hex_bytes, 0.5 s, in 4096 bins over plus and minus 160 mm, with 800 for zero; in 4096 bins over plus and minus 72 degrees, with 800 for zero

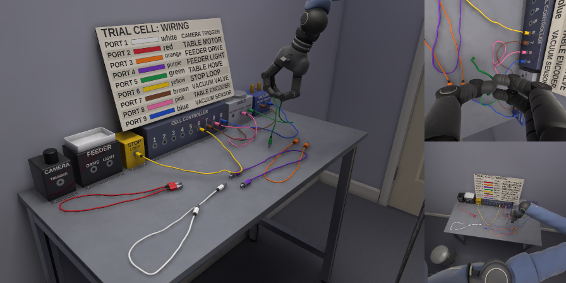R 212 325 1092, -32 92 23, -66 -39 64, 0, tips 0 -9 159, 15 5 160, -15 6 160. Camera 505, 0 41 91, 100 0 0

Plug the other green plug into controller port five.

6A66F7ACD90F7CF7FEFFF800800800800800800800800800
